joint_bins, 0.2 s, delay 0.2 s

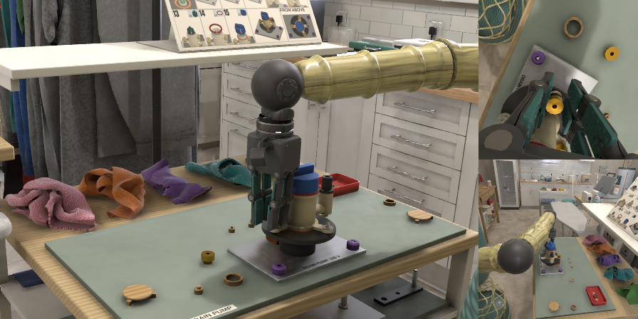R joints 128 46 68 116 -64 -85 -28, 620 -153 107, 0 0 -100, 100 4 0, 22. Torso joints 405. Camera -42 660 533, 64 -71 -30, -73 -68 3

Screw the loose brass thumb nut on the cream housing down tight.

136 126 117 125 132 134 205 38 128
